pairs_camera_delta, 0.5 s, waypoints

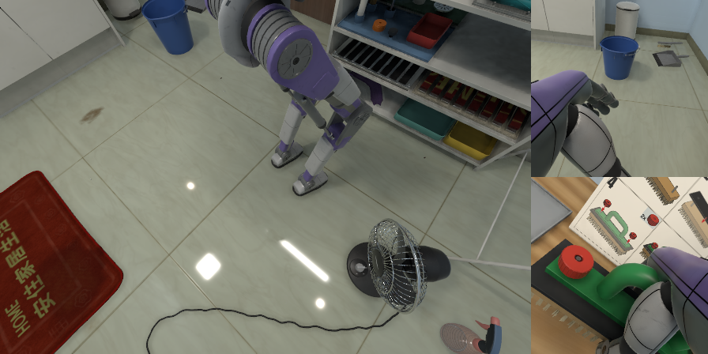R 767 -636 379, 8 51 86, 66 -67 34, 46, tips 17 10 124, 21 71 125, 4 71 124, -12 70 121. L 102 -710 805, 28 -16 95, 93 27 -24, 96, tips 15 12 123, 21 -106 124, 4 -106 125, -13 -107 122. Base. Camera 1013, -6 -43 -90

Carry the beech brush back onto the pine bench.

R: position x=+46 y=+0 z=+66 rotation rx=-2.0 ry=+0.5 rz=-1.9 grip=-15 thumb thumb_x=+2 thumb_y=+45 thumb_z=-12 index index_x=-2 index_y=-24 index_z=-8 middle middle_x=+1 middle_y=-12 middle_z=-5 ring ring_x=+1 ring_y=-7 ring_z=-2 | L: position x=+0 y=+0 z=+0 rotation rx=+0.1 ry=+0.1 rz=+0.3 thumb thumb_x=+0 thumb_y=+0 thumb_z=+0 middle middle_x=+0 middle_y=+0 middle_z=+0 ring ring_x=+0 ring_y=+0 ring_z=+0 | base forward=+0 left=+0 turn_left=+0.0
